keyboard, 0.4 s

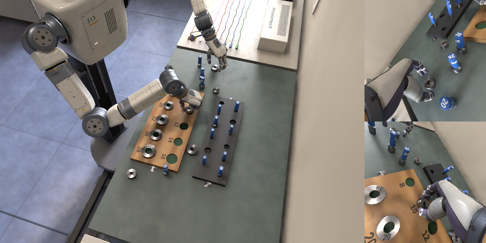R 28 965 751, -12 99 -3, 96 12 25, 24, tips 16 26 124, 24 65 125, 7 66 125, -11 42 56, -22 41 51. L 163 976 1034, 0 100 0, -72 0 69, 56, tips 15 -12 124, 23 -83 125, 6 -83 125, -10 -40 66, -22 -39 60. Camera 1009, 0 82 58, 100 0 0

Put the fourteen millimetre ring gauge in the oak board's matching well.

R> d5 f3 w1 i1 l1 x15 L> d1 f11 x15 thumb 0 -2 0 index 0 6 0 middle 0 6 0 ring -1 0 1
